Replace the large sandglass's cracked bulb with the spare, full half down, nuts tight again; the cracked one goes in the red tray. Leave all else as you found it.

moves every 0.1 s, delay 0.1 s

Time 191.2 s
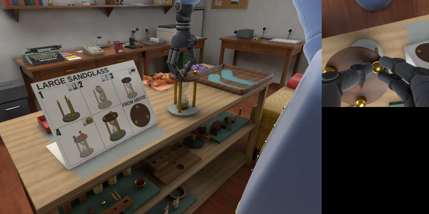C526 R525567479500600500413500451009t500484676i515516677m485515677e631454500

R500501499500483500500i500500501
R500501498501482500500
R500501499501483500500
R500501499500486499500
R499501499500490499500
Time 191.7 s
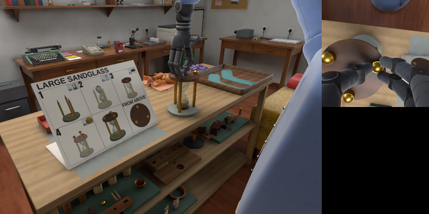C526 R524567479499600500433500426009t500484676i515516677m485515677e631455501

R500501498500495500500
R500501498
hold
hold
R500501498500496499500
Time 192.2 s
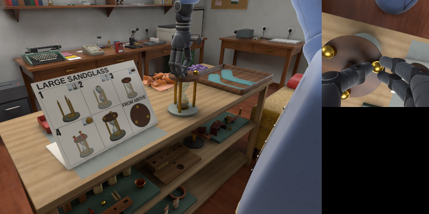C526 R524567479500600500440500420009t500484676i515517678m485515677e631455501

R500501498500492500500
R500501499500487500500e500499498
R500500499500483500500
R499500498501481500500
R499501499501481500500
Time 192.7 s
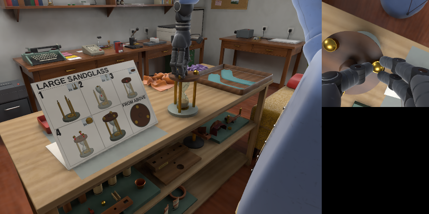C526 R524567479500600500456500410009t500484676i515517678m485515677e631454500

R499501498500481500500
R499501498500481500500e499505506
R500501499500480500500e498511511
R499501499500481500500
R499501499500481500500
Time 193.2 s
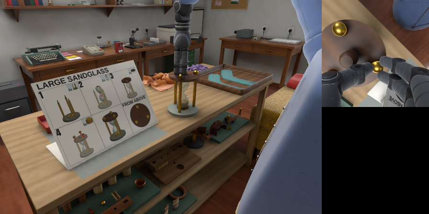C526 R524567479500600500491500400009t500484676i515517678m485515677e630455501

R500500498501481500500
R499501498501481500500
R499501498500481500500
R499501499500481500500
R499501499500481500500e499497497
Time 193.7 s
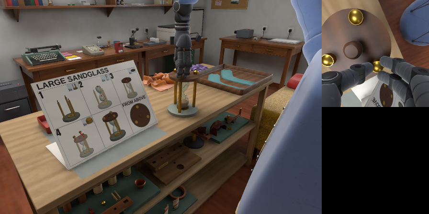C526 R524567479500600500526500403009t500485676i515517678m485515677e630455501

R499501498501481500500i500498499
R499501498501481500500
R500500498500480500500
R500500498500480500500e500507507
R500501498500481500500e499513512
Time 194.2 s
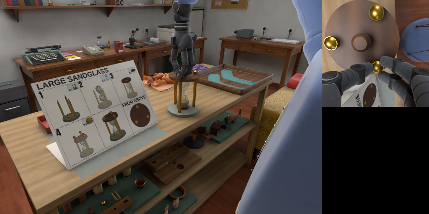C526 R523567479500600500559500419009t500485675i515517678m485515677e630453499

R499501498500481500500
R499501498500481500500
R500501498501481500500
R500501498501481500500
R500500498500481500500
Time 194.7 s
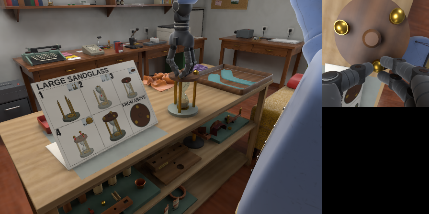C526 R523567479500600500583500445009t500485675i515518678m485515677e629455501

R500500498500481500500
R500501498500481500500e499497498
R500501498500481500500
R500500498500481500500
R500501498500481500500
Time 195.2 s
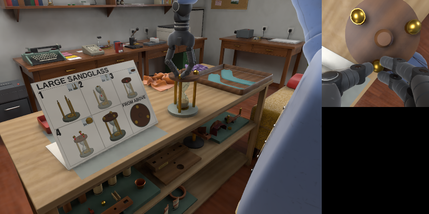C526 R523567479500600500597500477009t500485675i515518678m485515677e629453499

R500501497500481500500
R500500497500481500500e499508508
R500501498501481500500e499512512
R500501498500481500500
R501501498500481500500
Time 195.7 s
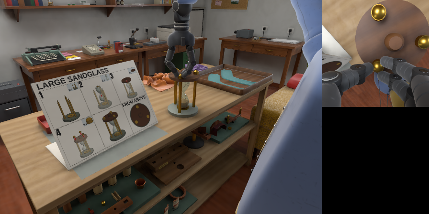C526 R523567478500600500599500513009t500485675i515518678m485515677e629455500

R501501498500481500500
R501501498500481500500
R501501498500480500500e500498497
R501501498500481500500
R500501498500485500500
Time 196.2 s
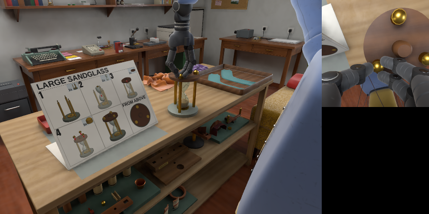C526 R523567478500600499588500547009t500485675i515518678m485515677e629454500

R500501499500489500500
R500501499501494500500
hold
hold
R501501499500497500500
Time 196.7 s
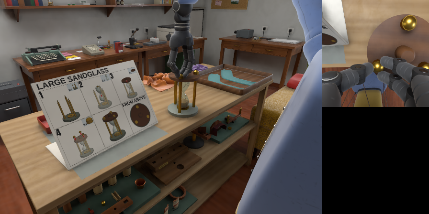C526 R523567478500600500578500562009t500485675i515518678m485515677e629453498

R501501499500493500500
R501501499500488500500
R501501499500484500500
R501501499500483500500e500505506
R501501498500483500500e499511512
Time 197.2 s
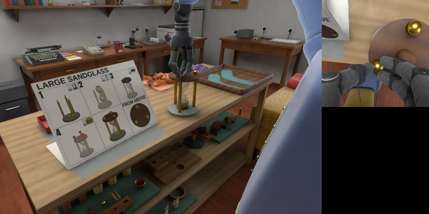C526 R523567478500600500567500574009t500485675i515518678m485515677e630453498

R500500498500483500500t500502500i500496499
R500500499500483500500
R501500498500482500500
R501500498500482500500
R501500499501483500500
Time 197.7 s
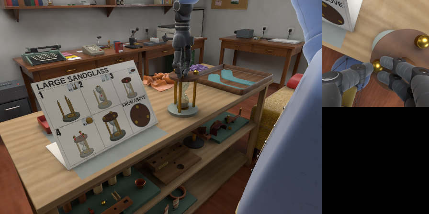C526 R523567477500600499540501592009t500485676i515518678m485515677e630454500

R501500499501483500500
R500500499500482500500
R500500499500482500500
R500500499500483500500e501497497
R500500498500483500500
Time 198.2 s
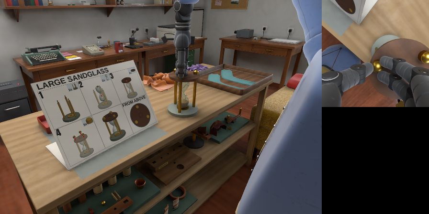C526 R524567477500600499508501600009t500485676i515517678m485515677e630453499

R501500498500483500500
R501500499500482500500
R500500499500482500500t500503499i500496499
R500500499501483500500
R500500498501487500500
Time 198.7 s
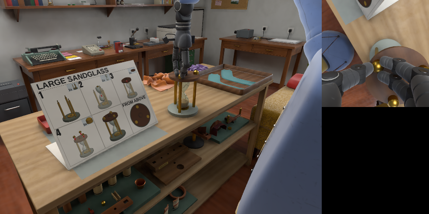C526 R524567477500600499475501597009t500485676i515517678m485515677e631452497

R500499498500491500500
R500499499500495500500
R500500499500498500500
Rm500498500
hold
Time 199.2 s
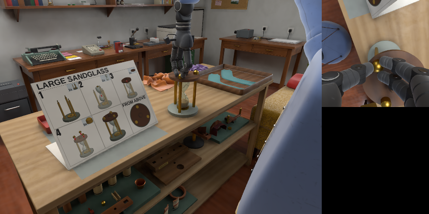C526 R524567477500600500461500592008t500485676i515517678m485515677e631451497

Rt500502499i500497499
R500499498t500501500i500499500m500500499
Rt500499500i500501500m500501500
Rt500498500i500502500m500503500
Rt500496500i500504500m500504500
Rt500495500i500505500m500505500
Rt500494500i500506500m500506500
Rt500495500i500503500
Ri500500501
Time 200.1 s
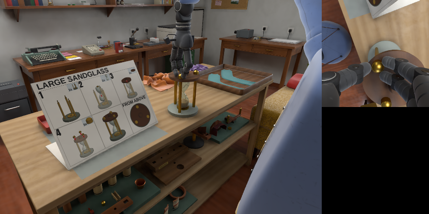C526 R524567477500600500461500592019t500480676i515522678m485520677e631451497

Rm500501501
R500497498t500499501i500499500
R500495498
R500493499500502500500
R500493499500511500500e502499499
